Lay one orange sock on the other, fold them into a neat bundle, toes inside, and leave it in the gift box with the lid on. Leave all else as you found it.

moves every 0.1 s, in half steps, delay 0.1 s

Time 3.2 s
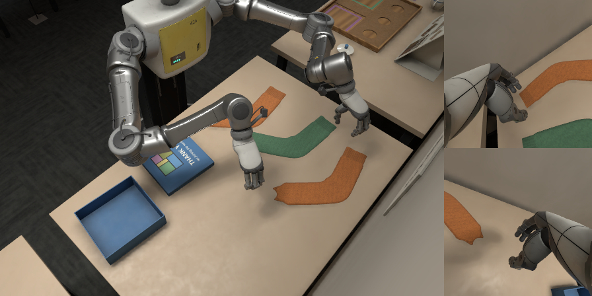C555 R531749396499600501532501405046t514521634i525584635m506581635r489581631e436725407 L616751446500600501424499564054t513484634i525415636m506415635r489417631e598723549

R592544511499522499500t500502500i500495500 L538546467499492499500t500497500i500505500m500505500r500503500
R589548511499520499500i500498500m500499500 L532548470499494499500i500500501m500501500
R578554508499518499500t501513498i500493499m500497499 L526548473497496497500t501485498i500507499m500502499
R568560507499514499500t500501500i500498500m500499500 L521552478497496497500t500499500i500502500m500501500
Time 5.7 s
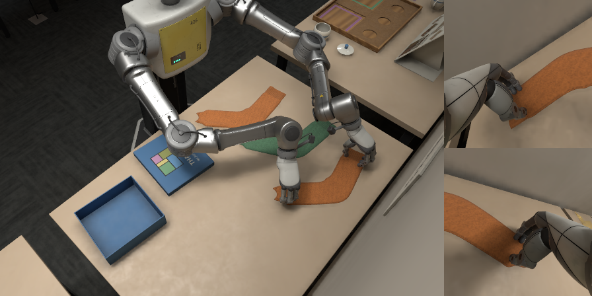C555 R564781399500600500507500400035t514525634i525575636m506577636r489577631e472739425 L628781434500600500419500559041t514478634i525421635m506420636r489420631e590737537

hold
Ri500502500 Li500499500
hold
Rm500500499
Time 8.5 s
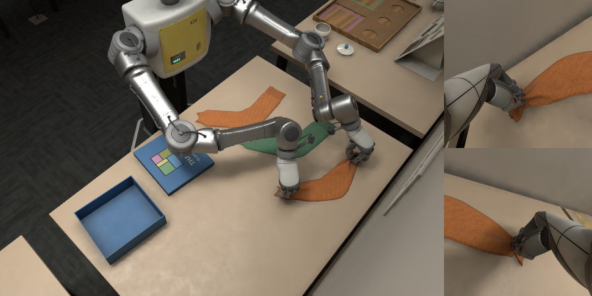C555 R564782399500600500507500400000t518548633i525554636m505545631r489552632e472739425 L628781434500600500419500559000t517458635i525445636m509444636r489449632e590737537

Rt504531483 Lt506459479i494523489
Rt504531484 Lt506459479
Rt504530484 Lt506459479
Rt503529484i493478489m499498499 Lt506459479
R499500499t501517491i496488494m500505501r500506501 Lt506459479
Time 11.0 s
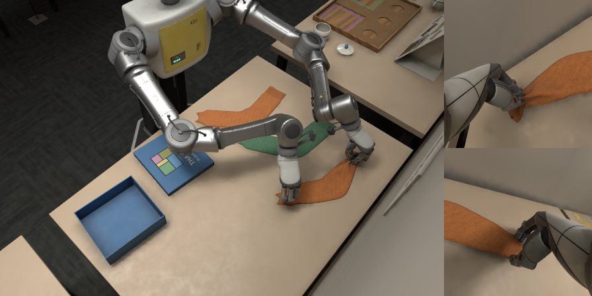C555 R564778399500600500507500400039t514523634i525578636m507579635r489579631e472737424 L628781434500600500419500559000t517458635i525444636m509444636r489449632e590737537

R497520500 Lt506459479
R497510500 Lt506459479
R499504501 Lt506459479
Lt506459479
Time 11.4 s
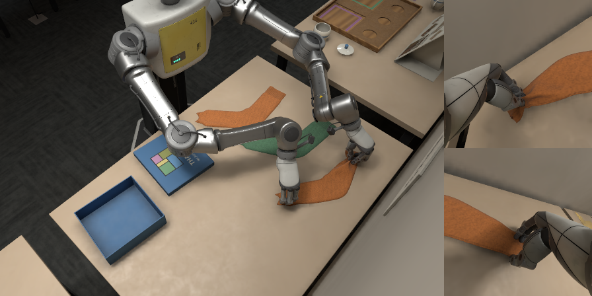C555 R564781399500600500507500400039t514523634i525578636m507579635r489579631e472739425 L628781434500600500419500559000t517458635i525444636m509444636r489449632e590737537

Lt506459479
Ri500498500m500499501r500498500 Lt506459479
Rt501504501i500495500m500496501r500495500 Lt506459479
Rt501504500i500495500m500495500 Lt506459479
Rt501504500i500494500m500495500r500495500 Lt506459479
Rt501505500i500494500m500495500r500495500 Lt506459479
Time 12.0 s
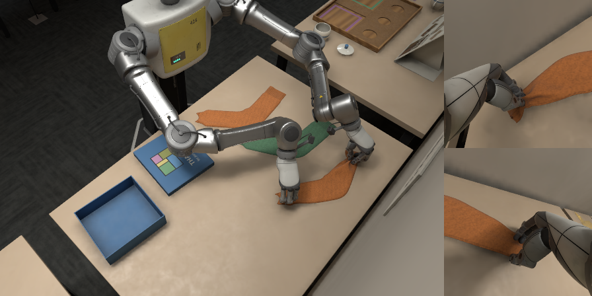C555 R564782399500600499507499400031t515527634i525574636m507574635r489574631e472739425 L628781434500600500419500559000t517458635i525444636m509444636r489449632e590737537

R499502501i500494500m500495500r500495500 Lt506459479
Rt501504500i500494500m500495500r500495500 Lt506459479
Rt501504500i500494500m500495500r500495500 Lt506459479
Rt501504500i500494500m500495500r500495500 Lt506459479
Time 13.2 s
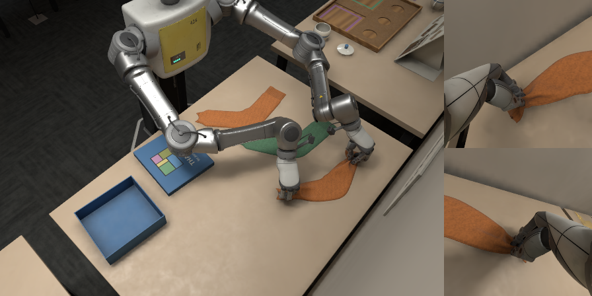C555 R564781399500600500507499400000t516539635i525554636m507556635r489556631e472739425 L628781434500600500419500559000t517458635i525444636m509444636r489449632e590737537

Rt502518494i497490496m499495498 Lt506459479
Rt504531486i495483492m499491495 Lt506459479
Rt505540480i494477489m499488494 Lt506459479
Rt505539481 Lt506459479
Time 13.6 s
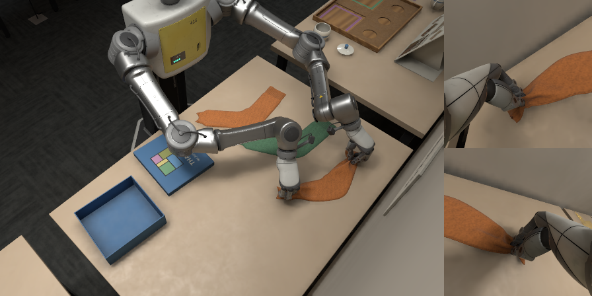C555 R564781399500600500507500400000t517540635i526554636m507555635r489552631e472739425 L628781434500600500419500559000t517458635i525444636m509444636r489449632e590737537

Rt505538481i493479490 Lt506459479
Rt505539481i493479489 Lt506459479
Rt505539480 Lt506459479
Rt505539480 Lt506459479
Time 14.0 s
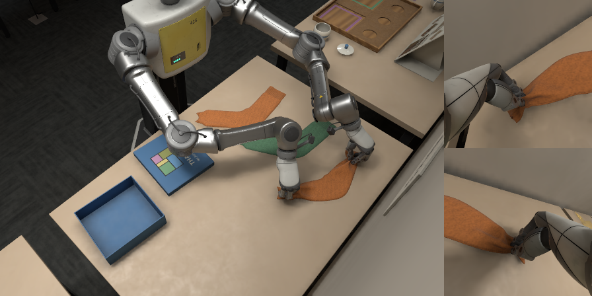C555 R564781399500600500507500400000t517541635i526553635m508554636r489552631e472739425 L628781434500600500419500559000t517458635i525444636m509444636r489449632e590737537

Rt505539481m497488494 Lt506459479
Rt505539481 Lt506459479
Rt505538481 Lt506459479
R499488501t505538480e504488498 L497488500t506459479
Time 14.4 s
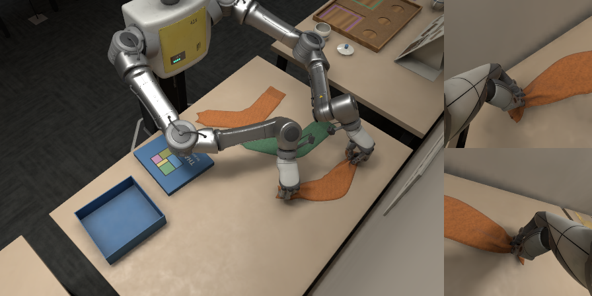C555 R564782399500600500507500400000t517542635i527554636m502553635r489550631e472739425 L628781434500600500419500559000t517458635i525444636m509444636r489449632e590737537

R500462500t505538481e508476497 L497462500t506459479
R500438503t505538481e510466496 L494438500t506459479
R496430507t505538481 L492428503t506459479
R492426511t505538481 L486426509t506459479
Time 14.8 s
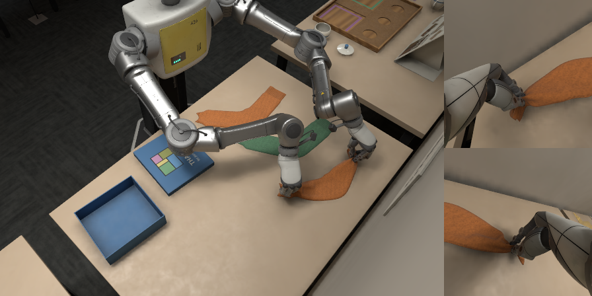C555 R564773399500600500507500400000t517543635i527554636m502553635r489550631e473733423 L627773434500600500419500559000t517458635i526444636m509444636r489449632e591732537

R486422517t505538481 L480420515t506459479e509462503
R482418522t505537481 L475418520t506459479e511456508
R478416526t505537481e498450490 L474416525t506459479
R482434522t505537481e494444489 L478434520t506459479
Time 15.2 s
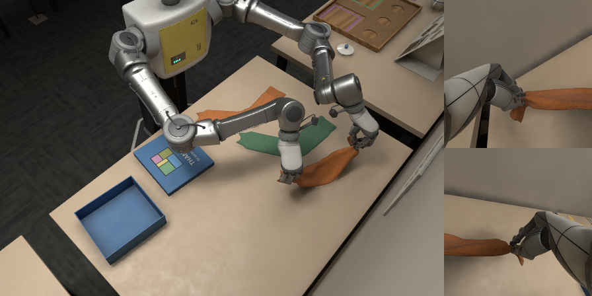C555 R562759402500600500507499400000t517543635i527554636m502553635r489550631e472728422 L624758436501600500419501559000t517458635i526444636m509444636r489449632e594726539

R489468512t505537481 L487466510t506459479
Rt505537481 Lt506459479
Rt505537481 Lt506459479
Rt505537481 Lt506459479
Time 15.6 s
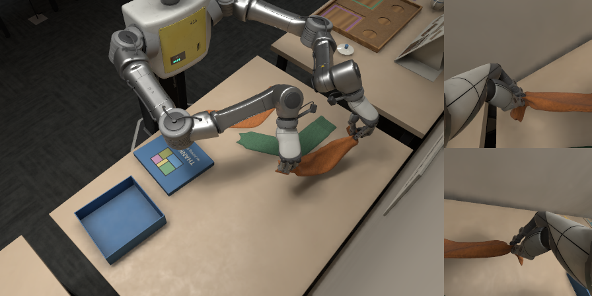C555 R560750405500600500507500400000t517543635i527554636m502553635r489550631e471720420 L622750439500600500419500559000t517458635i526444636m509444636r489449632e595722541

Rt505537481 Lt506459479
Rt505537481 Lt506459479
R497498500t505537481 Lt506459479
Rt505537481 Lt506459479
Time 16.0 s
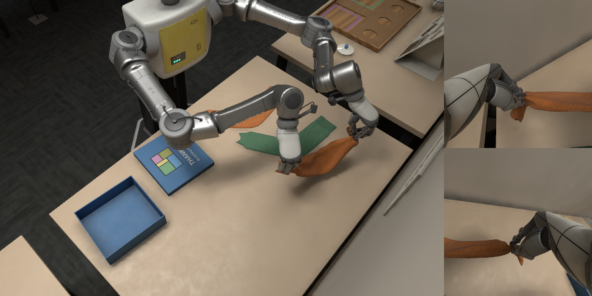C555 R560750405500600500507500400000t517543635i527554636m502553635r489550631e471720420 L621750439500600500419500559000t517458635i526444636m509444636r489449632e595722541

Rt505537481 Lt506459479
Rt505537481 Lt506459479
Rt505537481 Lt506459479
Rt505537481 Lt506459479 B497500501
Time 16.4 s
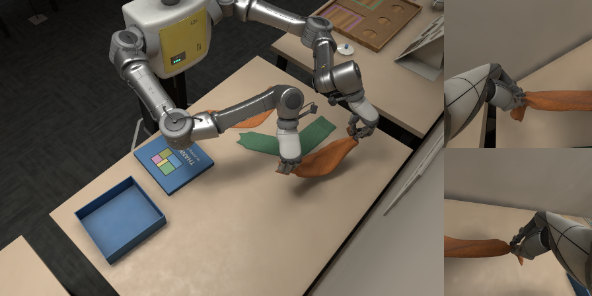C555 R560750405500600500507500400000t517543635i527554636m502553635r489550631e471720420 L622750439500600500419500559000t517458635i526444636m509444636r489449632e595722541

Rt505537481 Lt506459479 B488501502
Rt505537481 Lt506459479 B476501505
Rt505537481 Lt506459479 B464502507
Rt505537481 Lt506459479 B453502509
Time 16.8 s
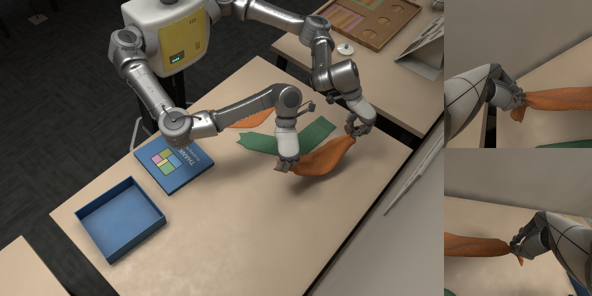C555 R558751409500600500508500400000t517543635i527554636m502553635r489550631e469720424 L620751443500600501419500558000t517458635i526444636m509444636r489449632e592722546

Rt505537481 Lt506459479 B445503511
Rt505537481 Lt506459479 B440503513
Rt505537480 Lt506459479 B437503513
Rt505537480 Lt506459479 B437503513
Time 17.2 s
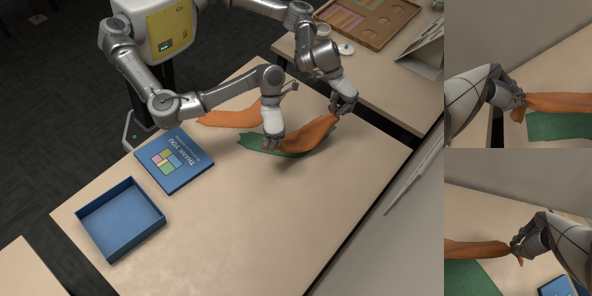C555 R546750434500600500511500401000t517543635i527554636m502553635r489550631e455720448 L607750471500600500417500555000t517458635i526444636m509444636r489449632e573722575

Rt505537481 Lt506459479 B439503512
Rt505537481 Lt506459479 B445502511
Rt505537481 Lt506459479 B452502510
Rt505537481 Lt506459479 B463502508
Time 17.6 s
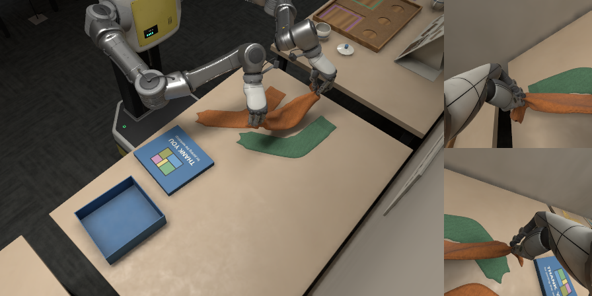C555 R534750458500600500515500401000t517543635i527554636m502553635r489550631e444720467 L593750496500600500415500552000t517458635i526444636m509444636r489449632e557722597

Rt505537481 Lt506459479 B475501505
Rt505537481 Lt506459479 B487500502
Rt505537481 Lt506459479
Rt505537481 Lt506459479
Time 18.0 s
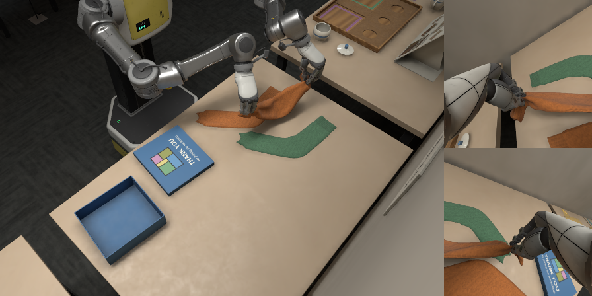C555 R530750466500600500516500401000t517543635i527554636m502553635r489550631e440720472 L588750505500600500414500551000t517458635i526444636m509444636r489449632e552722603

Rt505537481 Lt506459479
Rt505537481 Lt506459479
Rt505537481 Lt506459479
Rt505537481 Lt506459479
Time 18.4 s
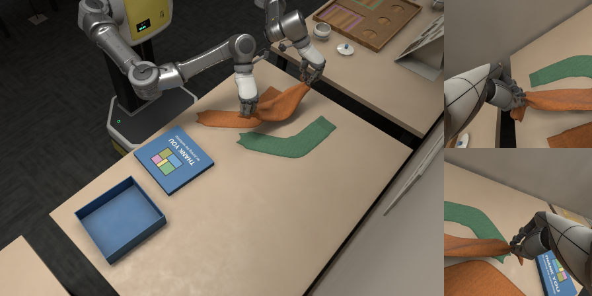C555 R530750465500600500516500401000t517543635i527554636m502553635r489550631e440720472 L588750504500600500414500551000t517458635i526444636m509444636r489449632e552722604

Rt505537481 Lt506459479
Rt505537481 Lt506459479
Rt505537481 Lt506459479
Rt505537481 Lt506459479
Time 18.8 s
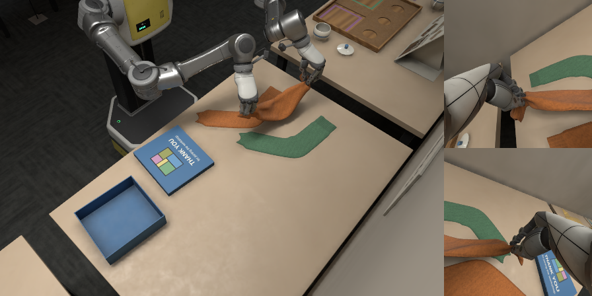C555 R530750465500600500516500401000t517543635i527554636m502553635r489550631e440720472 L588750504500600500414500551000t517458635i526444636m509444636r489449632e552722604

Rt505537481 Lt506459479
Rt505537481 Lt506459479
Rt505537481 Lt506459479
Rt505537481 Lt506459479
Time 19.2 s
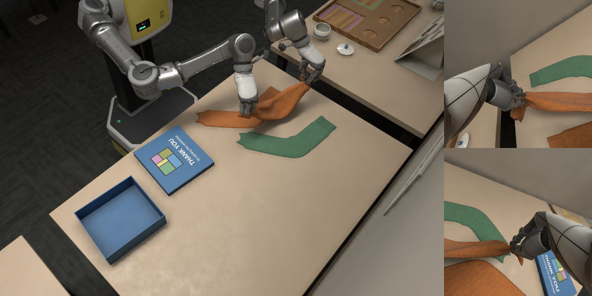C555 R530750465500600500516500401000t517543635i527554636m502553635r489550631e440720472 L588750504500600500414500551000t517458635i526444636m509444636r489449632e552722604

Rt505537481 Lt506459479
R479502502500504500500t505537481e487492490 L481502493500504500500t506459479
R442510503500510500500t505537481e460480470 L450510480500510500500t506459479
R412514502500514500500t505537481e434468456 L424518466500516500500t506459479
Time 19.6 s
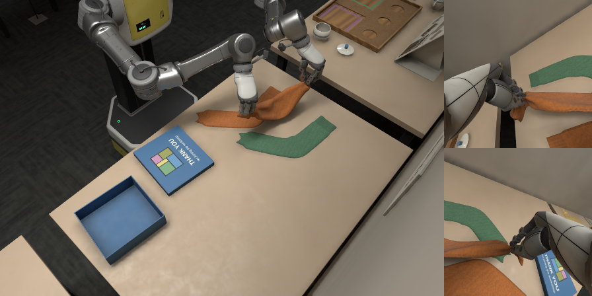C555 R528751465500600500515500401000t517543635i527554636m502553635r489550631e439720471 L587750504500600500415500552000t517458635i526444636m509444636r489449632e552722603

R400516501501516499500t505537481e428454456 L416520461500520500500t506459479e491510483
R404520505503518500500t505537481e433450463 L422524469500518500500t506459479e490520479
R414528512501516501500t505537481e444458474 L435534490500514500500t506459479
R433538521502512504500t505537481e460462484 L452546509t506459479
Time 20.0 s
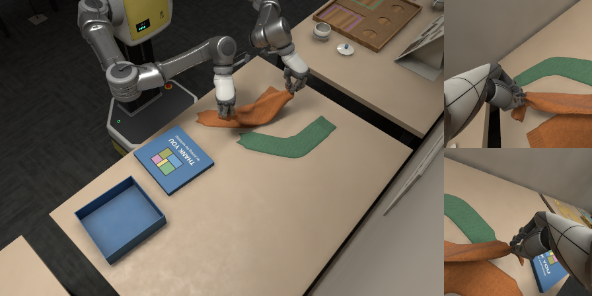C555 R509755466502600499503499400000t517543635i527554636m502553635r489550631e424711462 L571755496501600500422500563000t517458635i526444636m509444636r489449632e551725600

R457546531t505537481e483466495 L471548527499504501500t506459479
R472546537t505537481e503476503 L482544536t506459479
R478542540501500501500t505537481e509478505 L487538540t506459479
R478538537t505537481e507488504 L487534540t506459479
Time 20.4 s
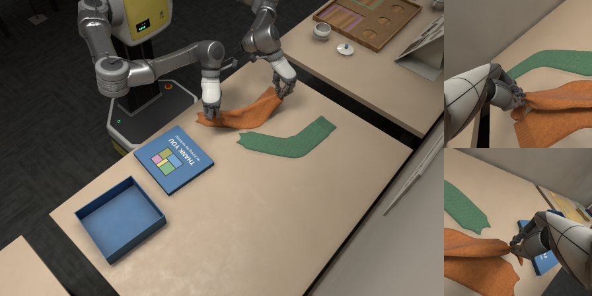C555 R499764471500600499498499400000t517543635i527554636m502553635r489550631e418704460 L563765501500600499425501566000t517458635i526444636m509444636r489449632e551733606

R480532536t505537481 L485530536t506459479
R482528536t505537481 L485524533t506459479
R485526533t505537481e514512505 L485524530t506459479
R488522530t505537481e517496508 L488522527t506459479
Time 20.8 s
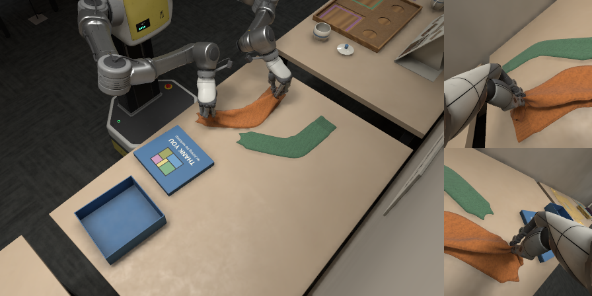C555 R495772479500600500498500400000t517543635i527554636m502553635r489550631e420704460 L561772508500600499425501566000t517458635i526444636m509444636r489449632e552738613

R491520524t505537481e513486507 L489518523t506459479
R492516517t505537481 L490514516t506459479
R495506509t505537481 Lt506459479
Rt505537481 Lt506459479
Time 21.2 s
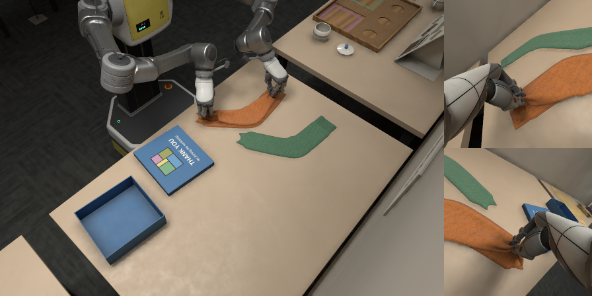C555 R493777484500600500498500400000t517543635i527554636m502553635r489550631e422703462 L558777513500600499425501566000t517458635i526444636m509444636r489449632e552741618

Rt505537481 Lt506459479
Rt505537481 Lt506459479
Rt505537481 Lt506459479
Rt505537481 Lt506459479
Rt504534483i493481491m503492495r500504501 Lt505463482i495520491m497510494r500497500
Rt500513493i498500499m504507500r500511502 Lt501484493i499500500m498496498r499488501
R499496501t497485500i499520501m503524501r499525502 L499496501t497512498i500481500m499482499r499472501
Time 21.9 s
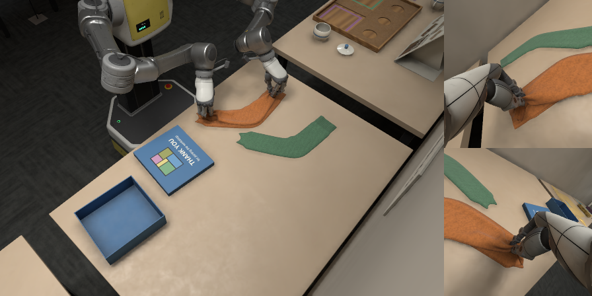C555 R493777485500600500498500400000t517543634i527556636m504555635r489555632e422703462 L558777513500600500425500566000t517457635i525443637m507443636r489445632e552741618

Rt496474500i500530500m502531501r500530500 Lt496526499i500474499m500478500r500471500
R499496501t495471501i499525499m501522500r500523499 L499494501t495531500i499476498m499483500
R497496500t498485500r501510498 Lt497516500i500487499m500487500r500491499
R497496500i499503499r500503499 L497496500r500497499
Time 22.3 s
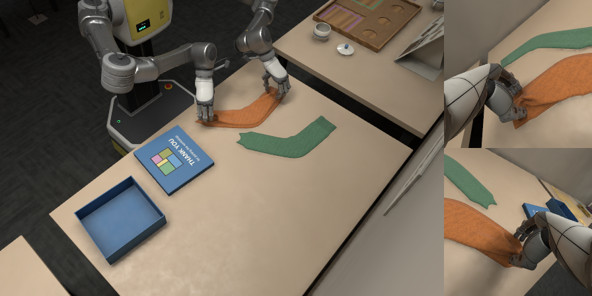C555 R493776485500600500498500400050t513518634i526584636m506584636r488584632e422702462 L559776513500600500425500566047t513482634i524417636m506421635r489417632e552741618

R499496501 L497496500m500496500
R499490501t500501500 L499490501t500499500
R499480501 L499478501
R499470501 L499470501
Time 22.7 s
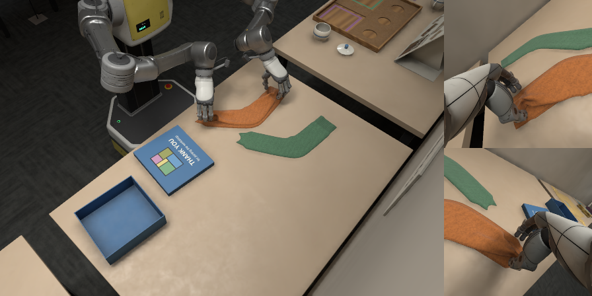C555 R493775485500600500498500400052t513517634i525585635m507585636r488585631e422702462 L558775513500600500425500566052t513483634i525415636m506415635r489415631e553740618

R497468500 L497468500
R497474500500494500500 L500474503500506500500
R497486500500478500500 L503484506500520500500
R496496502500466500500 L509490508500532500500
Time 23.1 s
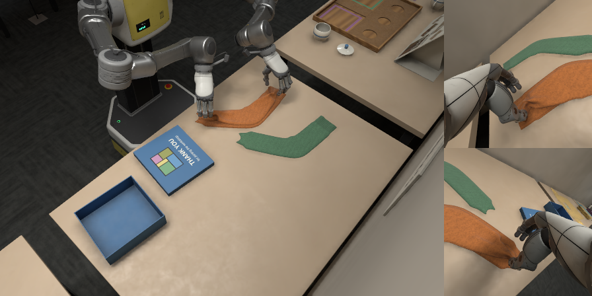C555 R493769485500600500502500400052t513517634i525585635m507585636r488585631e421698462 L559769513500600500427500569052t513483634i525415636m506415635r489415631e553738617

R496500502500464500500 L509494508500536500500
R494498500500464500500e466494487 L509494508500536500500
R494498500501462499500 L507494510500536500500
R494498500501462499500 L507494510500536500500
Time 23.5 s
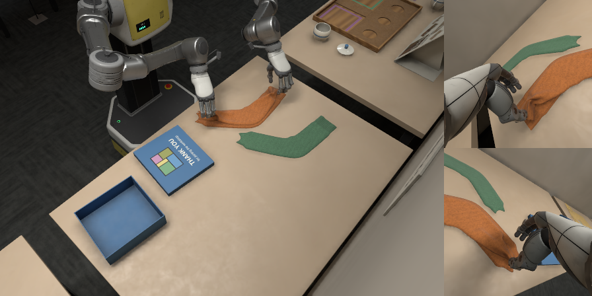C555 R492769484499600500529500404052t513517634i525585635m507585636r488585631e415698459 L561768515500600500448500585052t513483634i525415636m506415635r489415631e555735623

R494500500500464500500 L509496508499536501500
R496500499499464499500 L509494508499536501500
R496500502501462499500 L509494508500534500500
R494500500501462499500e459498491 L509494508500534500500
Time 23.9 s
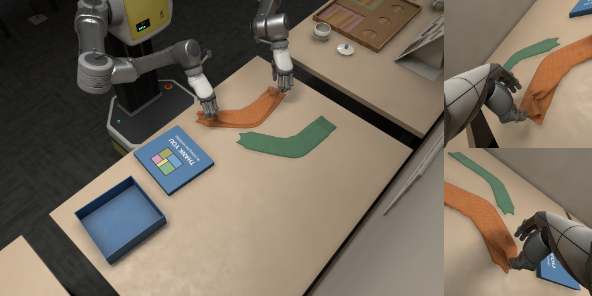C555 R491770484500600499555500416052t513517634i525585635m507585636r488585631e407698457 L563768516500600500473500596052t513483634i525415636m506415635r489415631e556732628

R494498500501464499500 L507494510500536500500e503482506
R496498502501464499500 L507492510500536500500e503482503
R494498500501464499500 L509492508500536500500e501488496
R494500500501464499500 L509496508500536500500e501492487
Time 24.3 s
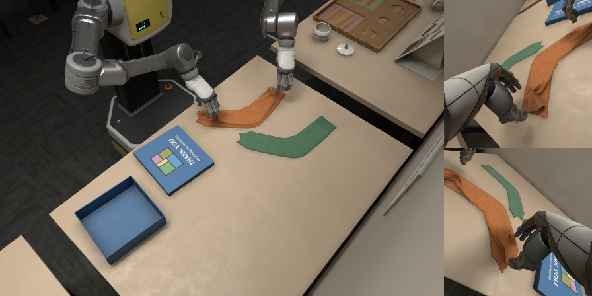C555 R491770485500600500576500435052t513517634i525585635m507585636r488585631e398697455 L565767518500600500500500600052t513483634i525415636m506415635r489415631e556728630

R494500500501464499500 L509494508500536500500e500492489
R494500500500462500500 L509494508500534500500e500494483
R494498500500462500500 L507494507500534500500
R497498500501464499500 L509494508501536501500
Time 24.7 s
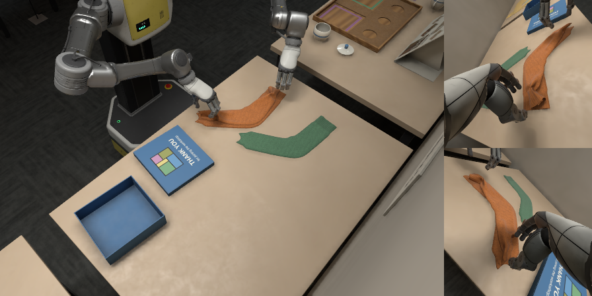C555 R490770484499600499591500459052t513517634i525585635m507585636r488585631e391696454 L567766520501600500526500596052t513483634i525415636m506415635r489415631e557726629

R496498499501464499500 L509494508501536501500
R494498500501464499500 L507494507500536500500
R496498502501464499500 L507494510500536500500
R496498502500470500500 L506494508500528500500
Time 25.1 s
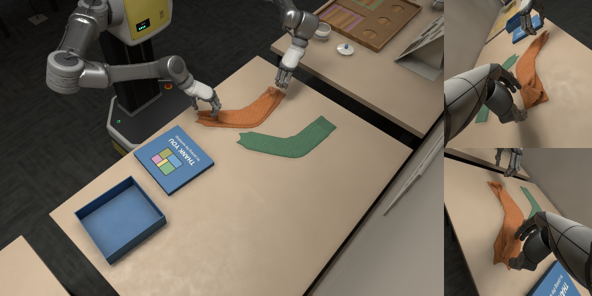C555 R489770484500600500599500485052t513517634i525585635m507585636r488585631e385695454 L569765521500600500552500586052t513483634i525415636m506415635r489415631e556726624

L502496504500514500500
hold
hold
hold
hold
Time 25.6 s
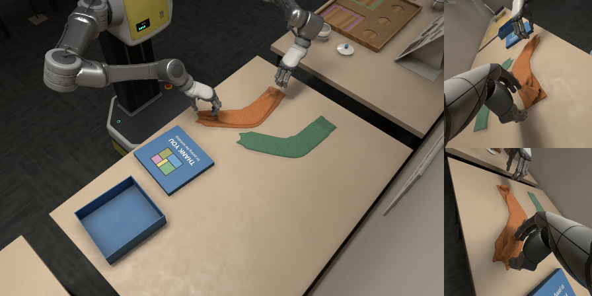C555 R489770484500600500600500495052t513517634i525585635m507585636r488585631e384693454 L570765522500600500560500580052t513483634i525415636m506415635r489415631e556725621

hold
R500500503 L500500503
R500500503500498500500
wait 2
R501518501500500494500
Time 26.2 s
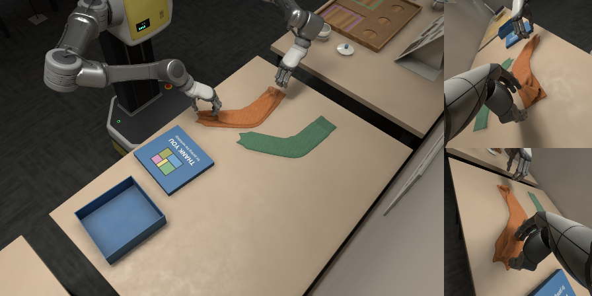C555 R489770484500600500600500496052t513517634i525585635m507585636r488585631e384693454 L570765522500600500560500580052t513483634i525415636m506415635r489415631e556725621

R504538501500500489500
R501542501
R499534501
R500526503e510520498
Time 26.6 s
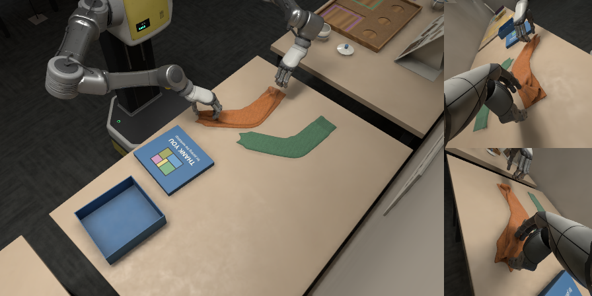C555 R490776484505600500600495496052t513517634i525585635m507585636r488585631e383701453 L570765522500600500559500580052t513483634i525415636m506415635r489415631e556726621

R500522503e506516497
R499514501e503510497
hold
hold
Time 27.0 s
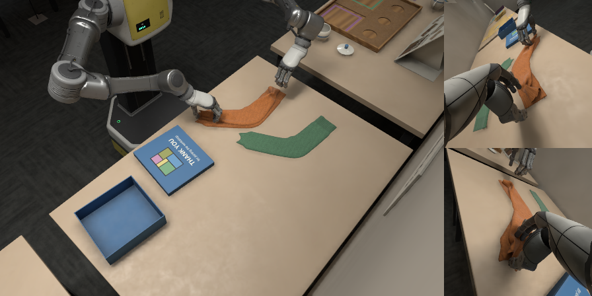C555 R490781485505600500600495496052t513517634i525585635m507585636r488585631e384704453 L570765522500600500559500580052t513483634i525415636m506415635r489415631e556725621

Ri500499500
hold
Rt501503500i500497500m500496500r500497500
R503500500t501505500i500495500m500494500r500495500
R506500500t501505500r500495500
R507500501t501505500i500495500m500494500r500495500
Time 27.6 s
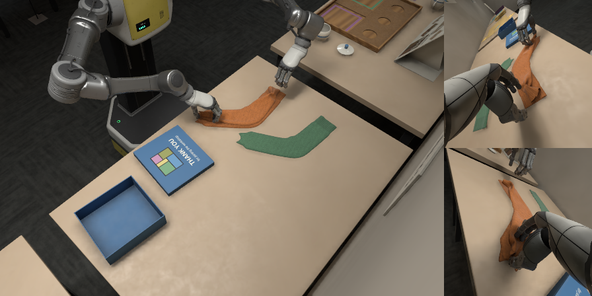C555 R491781484505600500600495496044t514520634i525581635m507581636r488581631e385704453 L570765522500600500559500580052t513483634i525415636m506415635r489415631e556725621

R507500501t501504500i500495500m500494500r500495500
R507500501t501504500i500496500m500495500r500495500
R507500501t501504500i500496500m500494500r500495500
R507500501t501504500i500496500m500495500r500495500
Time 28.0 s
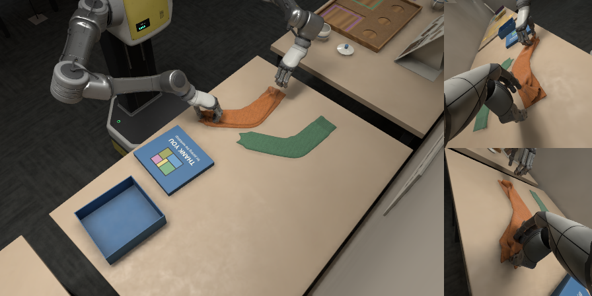C555 R492781484505600500600495496034t514525634i525576635m507575636r488576631e386704453 L570765522500600500560500580052t513483634i525415636m506415635r489415631e556725621

R508500500t501504500i500496500m500495500r500495500
R507500501t501504500i500496500m500495500r500495500
R507500501t501505500i500497501m500495500r500495500
R507500501i500497501m500495500r500495500
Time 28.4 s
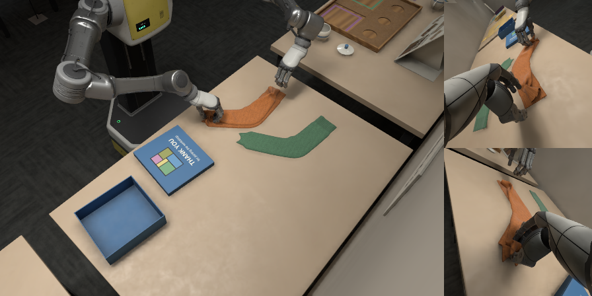C555 R494781484505600500600495496023t515529634i525570635m507568635r488569631e388705453 L570765522500600500560500580052t513483634i525415636m506415635r489415631e556725621

R507502501t501505500i500496500m500495500r500495500
R507502501t501505500i500495500m500495500r500495500
R506502500t501505500i500496500m500495500r500495500
Rt501505500i500496500m500495500r500495500
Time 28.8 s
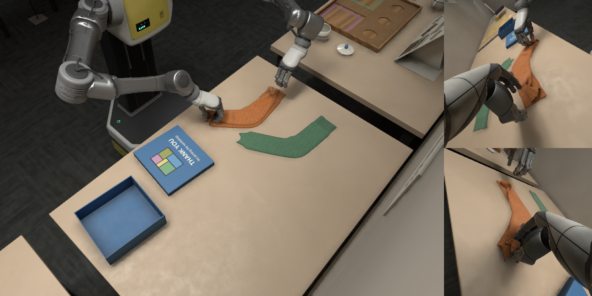C555 R496781484505600500600495496010t516535635i525562635m506560635r488562631e390705453 L570765522500600500559500580052t513483634i525415636m506415635r489415631e556725621

Rt501506500i500496500m500495500r500495500
Rt501507500m500495500r500495500
R501494501t501503499i500495500m500499499r500495500
R507474501500498503500i500495500m500499499r500495500
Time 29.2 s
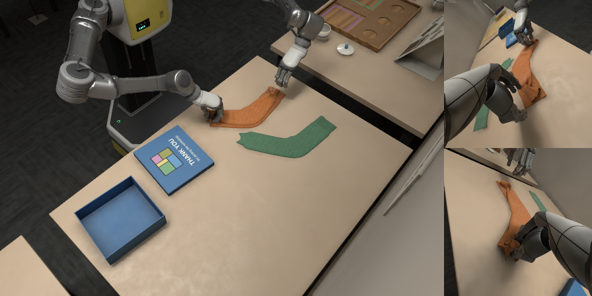C555 R497781484505600500600495496006t516536636i525559636m507558636r488556631e390705453 L570765522500600500559500580052t513483634i525415636m506415635r489415631e556725621

R516456501500496506500i500494500
R521450501500494508500t501505499
R530452501500490506500t502517495i498492496m500495498e540440516
R544456498500484503500t504531488i496486493m499491495
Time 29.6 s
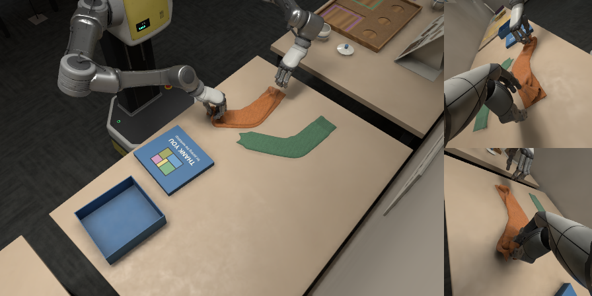C555 R500774484501600500600499499004t516536635i525555636m507558636r488552631e394697454 L570765522500600500559500580052t513483634i525415636m506415635r489415631e556725621

R555464497499480501500t505541481i495481490m499488494
R561474500500476500500t505540481m499489495
R561488506499476499500t505539481
R557504510499476499500t505538481i495479489
